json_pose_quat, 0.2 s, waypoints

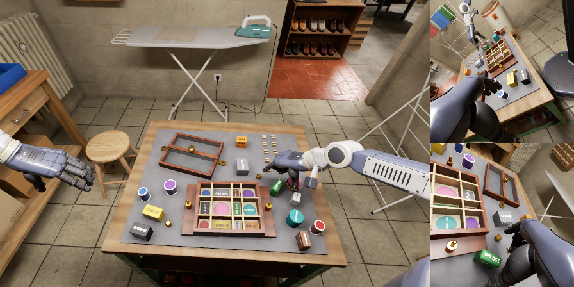R 478 -259 94, 0 1 -100, 71 70 0, 71, tips 15 -11 123, 15 106 124, 6 44 78, -10 41 66, -22 39 59. L 430 363 211, 0 0 -100, 3 100 0, 96, tips 15 12 123, 21 -106 124, 4 -106 125, -13 -107 122, -28 -104 102. Base. Camera 112 -7 697, 67 -6 -74, -9 -100 0
{"right": {"position": [0.478, -0.259, 0.094], "rotation": [0.002, -0.387, -0.922, -0.003], "gripper": 0.071, "thumb": [0.015, -0.011, 0.123], "index": [0.015, 0.106, 0.124], "middle": [0.006, 0.044, 0.078], "ring": [-0.010, 0.041, 0.066], "little": [-0.022, 0.039, 0.059]}, "left": {"position": [0.430, 0.363, 0.211], "rotation": [0.001, 0.014, 1.000, 0.000], "gripper": 0.096, "thumb": [0.015, 0.012, 0.123], "index": [0.021, -0.106, 0.124], "middle": [0.004, -0.106, 0.125], "ring": [-0.013, -0.107, 0.122], "little": [-0.028, -0.104, 0.102]}, "base": [0.000, 0.000, 0.000]}

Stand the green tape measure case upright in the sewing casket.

{"right": {"position": [0.477, -0.258, 0.094], "rotation": [0.001, -0.383, -0.924, -0.002], "gripper": 0.072, "thumb": [0.015, -0.010, 0.124], "index": [0.015, 0.104, 0.124], "middle": [0.006, 0.043, 0.075], "ring": [-0.010, 0.040, 0.066], "little": [-0.021, 0.039, 0.058]}, "left": {"position": [0.430, 0.364, 0.211], "rotation": [0.001, 0.010, 1.000, 0.000]}}
